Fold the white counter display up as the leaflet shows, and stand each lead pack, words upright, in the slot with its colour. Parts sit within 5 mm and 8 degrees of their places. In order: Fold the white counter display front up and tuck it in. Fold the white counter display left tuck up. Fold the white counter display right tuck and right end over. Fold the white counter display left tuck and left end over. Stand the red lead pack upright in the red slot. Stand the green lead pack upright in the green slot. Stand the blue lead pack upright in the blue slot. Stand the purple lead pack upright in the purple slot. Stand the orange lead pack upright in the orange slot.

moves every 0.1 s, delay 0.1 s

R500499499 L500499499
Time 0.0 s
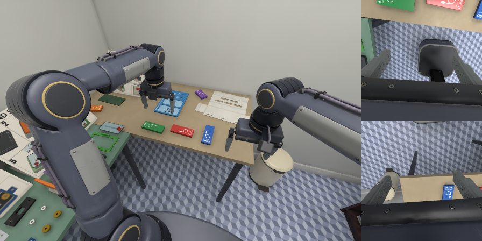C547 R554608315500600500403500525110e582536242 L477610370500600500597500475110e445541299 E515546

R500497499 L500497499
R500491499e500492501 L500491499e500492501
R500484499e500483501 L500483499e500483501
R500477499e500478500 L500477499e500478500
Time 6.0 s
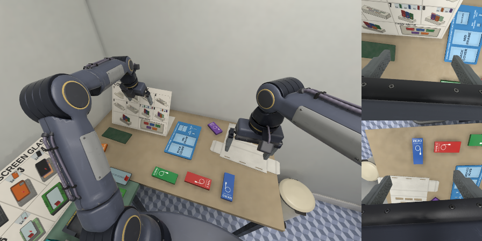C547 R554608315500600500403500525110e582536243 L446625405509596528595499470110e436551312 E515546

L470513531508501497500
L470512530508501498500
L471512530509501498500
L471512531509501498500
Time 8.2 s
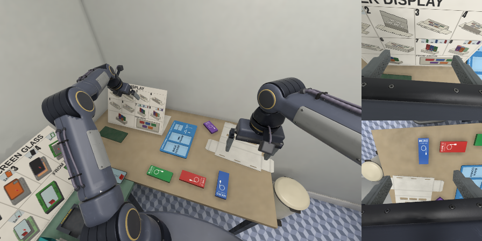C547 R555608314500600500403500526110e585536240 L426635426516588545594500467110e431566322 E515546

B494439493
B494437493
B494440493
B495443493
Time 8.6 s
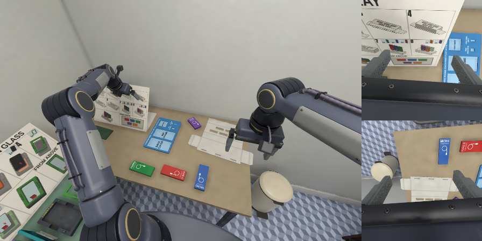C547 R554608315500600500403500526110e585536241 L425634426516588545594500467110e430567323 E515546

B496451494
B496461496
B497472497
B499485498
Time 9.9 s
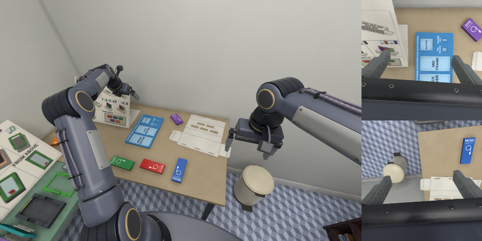C547 R554608315500600500403500526110e582536242 L425635426516588545594500467110e427567324 E515546

R501510499e500510501 L501509499e500511501
R500517498e500517501 L500516498e500518501
R500522498e500520501 L500521498e500521501
R501525499e500521502 L500525499e500523501
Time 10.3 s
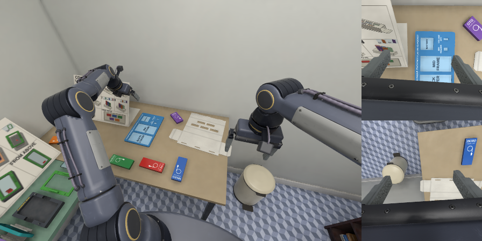C547 R554609315500600500403500526110e582536242 L425635426516588545594500467110e427567324 E515546

R501523499e500520502 L501522499e500522502
R500520499e500520501 L501519499e500521501
R500519498e500520500 L500518499e501521500
R500519498e500521500 L500518499e501521501
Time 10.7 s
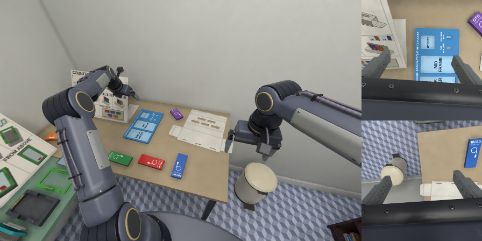C547 R554610315500600500403500526110e582536243 L425637426516588545594500467110e427567324 E515546

R501520499e500521501 L501519499e500521501
R501519499e500520501 L501519498e500521500
R501519499e500520501 L500519498e500521501
R500519499e500520501 L500518499e501521501
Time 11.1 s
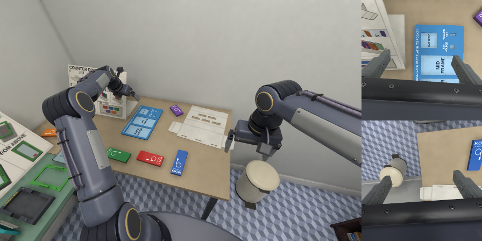C547 R554609315500600500403500526110e582536243 L425636426516588545594500467110e427567324 E515546

R500519499e500520501 L501518499e501521501
R500515499e500520500 L501514499e501520500
R501509498e500515499 L501508499e501515500
hold
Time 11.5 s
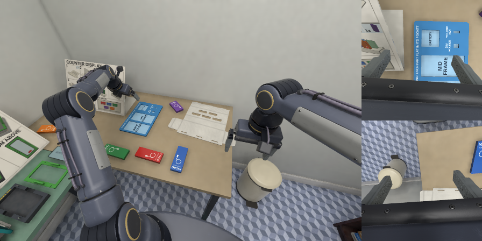C547 R554608315500600500403500525110e582536242 L425635426516588545594500467110e427567324 E515546

hold
hold
hold
hold
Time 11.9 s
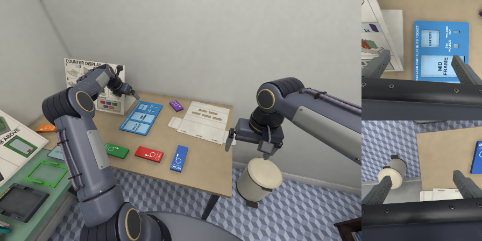C547 R554608315500600500403500526110e582536242 L425635427516588545594500467110e427567324 E515546

E494500
E475502
E454503
E446504
E459503
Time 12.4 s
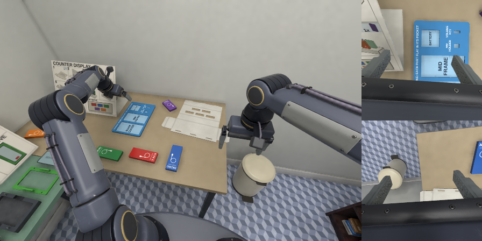C547 R544608320500600500401500514110e580536252 L402635416510588547598500478110e416567315 E508547

hold
hold
hold
hold
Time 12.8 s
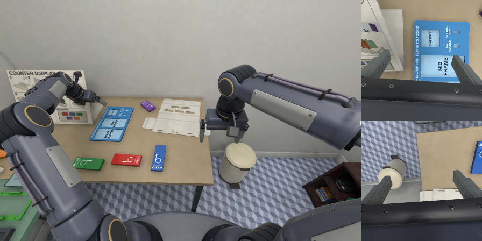C547 R534607325500600500400500503110e577536260 L382634404505588547599500489110e407566305 E502547

hold
hold
R498501503498506503460 L510498498499506501500
R495503507495512506460 L519497498499512502500
R494504508493514507460 L523496499499515502500
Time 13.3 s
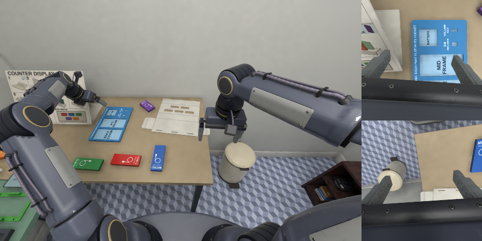C547 R532608326496600496401496512110e576536263 L386634404508588546598501480110e408566305 E502547

R494504508493514506500 L522497498498515502500
R495504509494514506460 L523497498498515503500
R495504509494514507464 L523497498498515503500
R495504509493515507500 L524496498498515502500
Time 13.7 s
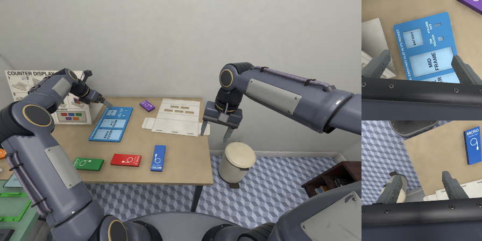C547 R530610331484598488406489534057e575537269 L396633404515590541591504458110e409566305 E502547

R496503510493514506500 L522497498498514502500
R496504510493514506500 L522497498498514502500
R496504510493514506500 L523497498499515502500
R495503510493514506500 L523497498499515502500
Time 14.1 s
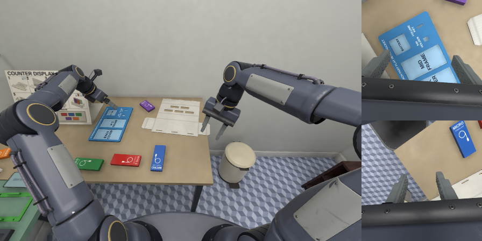C548 R527612335472594482417486554050e573538275 L406632403520592535579506439110e411566307 E502547

R496503511492514506500 L522497498498515502500
R497504512492514506500 L522497498498515502500
R497504512492513506500 L522497498498514502500
R497504512492513505500 L522497497498514502500
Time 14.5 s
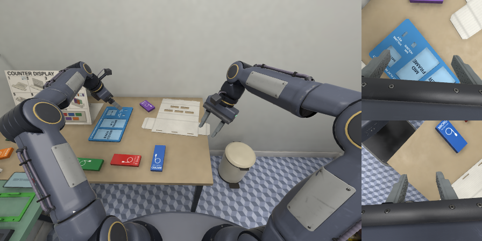C548 R525614341460589477432488572050e573541282 L415631403524593527563506423110e413567310 E502547

R497504512492513505500 L522497497498515502500
R498504512492514505500 L522497497498515503500
R498504513492514506500 L522497498499514503500
R498504513492513506500 L521496497499514502500
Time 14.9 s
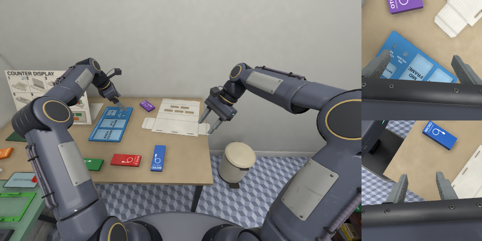C548 R524616347449582476448493585050e573544288 L424630402525595519545506411110e417568313 E502547

R499504514491514505500 L522496497498515502500
R499504514491514505500 L521497497498515502500
R500505514491513505500 L521498497498515502500
R500505514491513506500 L521497497498515502500
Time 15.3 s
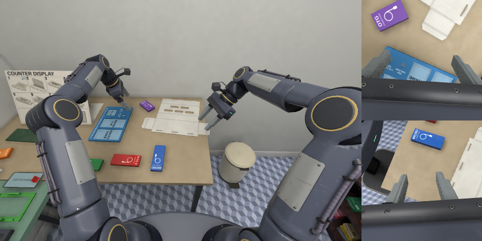C548 R524618353438575476467503594050e573547294 L433629401526596510523504403110e421570317 E502547

R500505515491513506500 L522497498498515502500
R501506515491513505500 L521497498498514502500
R502506515491513505500 L521497497498515502500
R502505515490512506500 L521497497499515503500
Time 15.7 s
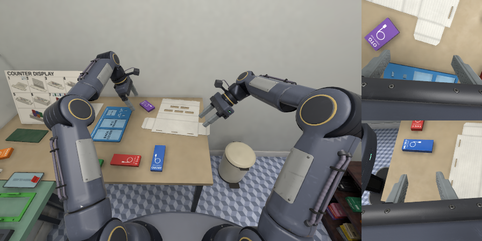C548 R524620360428566480486514598050e575552300 L442628401524597502500502400110e427573321 E502547

R502505514491511506500 L519497497499513502500
R501503508495507503500 L512498498499508501500
hold
R499498499500501500500
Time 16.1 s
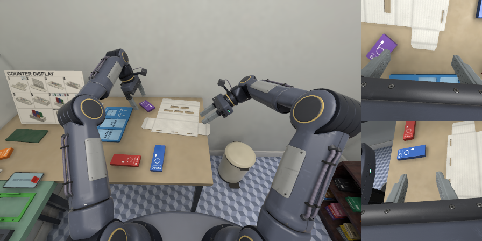C548 R524622364422561482495523597050e575555303 L448628400522598498487500401110e431575323 E502547

R500499499
hold
hold
R500499498
L499500499
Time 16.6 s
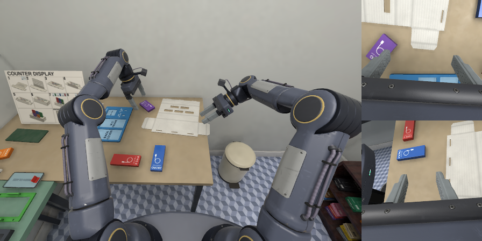C548 R524622364422560482496523597050e576555303 L448628400522597498488500401110e431575323 E502547

hold
hold
hold
R502502506496505503500 L502504498500500499460
R503505513492510505500 L503509497500500497460
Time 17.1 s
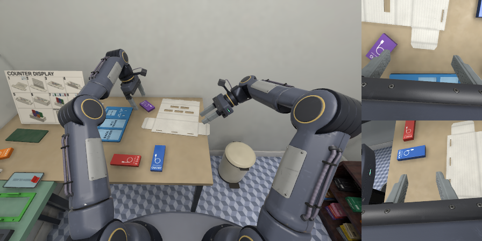C548 R524622365422560483496523597050e576556303 L447628400522597498488500401110e431575323 E502547

R504508516490512506500 L503511497499500496460
R504507516490512506500 L503510498499500496500
R505507516489512506500 L503511498500500497500
R506507516489512506500 L502511497500500497465
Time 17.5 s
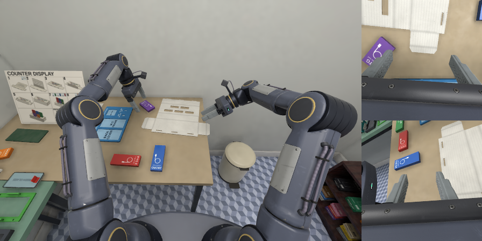C548 R526625372414550489511538592050e578562308 L449633400528596496488500401087e428576323 E502547

R506508515490512506500 L502510497500500496500
R507509516490512507500 L503511497500500496500
R507509516490511507500 L503511498500501497500
R508509515490511507500 L503510498499501497500
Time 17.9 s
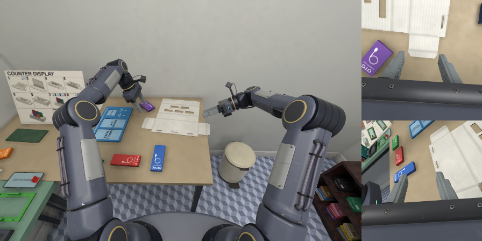C548 R529629379409541497521554581050e581568313 L450638399532595496488500401059e426577323 E502547

R509509515490512507500 L502511498499500496500
R510509515489512507500 L502511498500500496500
R510509515489511507500 L503511497500500496500
R510510515490511507500 L503511498500500496500
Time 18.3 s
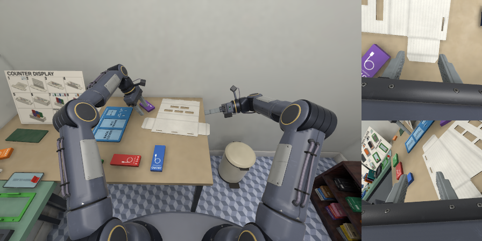C548 R533633387405531507528569567050e584575316 L451643399538593495487500401059e424580324 E502547

R511511514490511507500 L502511498500500497500
R512512514490511508500 L503510498499500497500
R513512514490510508500 L503510498499500496500
R514512514490510508500 L503511498500500496500
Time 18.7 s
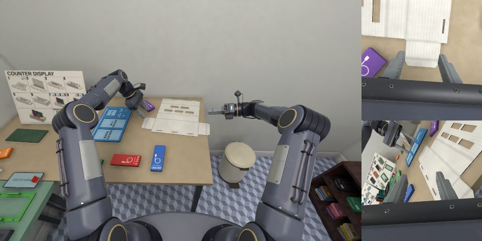C548 R538639393404522518528581550050e587582318 L452648398542590494487500401059e422583324 E502547

R515513513490511509500 L502512498500500497500
R515513512490511509500 L502510498500500497500
R516514512490510509500 L502510498500500496500
R515514512490510509500 L502511497500500496500
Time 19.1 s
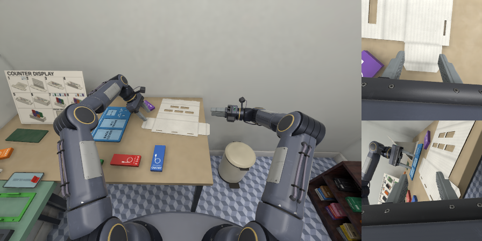C548 R544645399406513530523592532050e591590319 L453653398547588494487500401059e420586325 E502547

R517515511490510509500 L503511497499500496500
R518515510490510509500 L503510498499500496500
R519515509490510510500 L503510498500500497500
R518516509491510510500 L502510497500500497500
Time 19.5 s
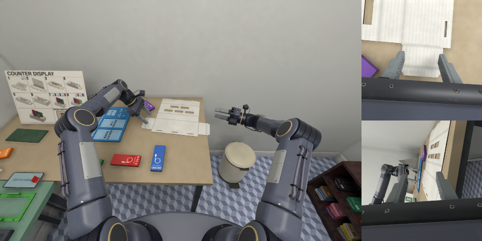C548 R552651404410506543514598515050e595598320 L454658398552585493487500401059e419589325 E502547

R519516508491510510500 L502511497500500496500
R519515507491509509500 L502510498500500497500
R512509504495506506500 L502505498500500498500
hold
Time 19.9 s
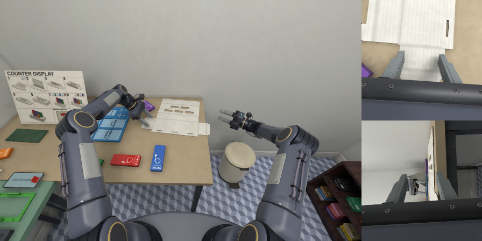C548 R560658408416500554501600501050e598606319 L455663397556583493487500401059e417592326 E502547

hold
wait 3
R499499499
R499498499
R499498499
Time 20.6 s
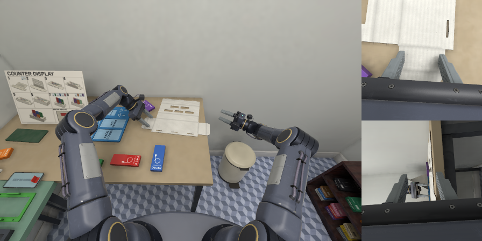C548 R560659408416500555500600501050e598605319 L455663397556582493487500401059e417592326 E502547

hold
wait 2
L499500499
L499501499
L500502499
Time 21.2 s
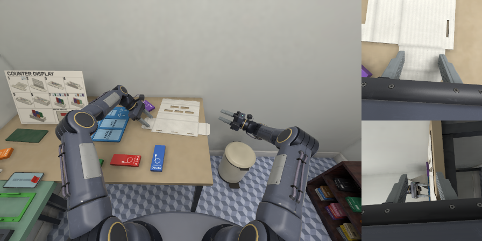C548 R560658408416500555500600501050e598605319 L455664397556582493487500401059e417592326 E502547

L500502499
L500501499
L500501499
L500501499
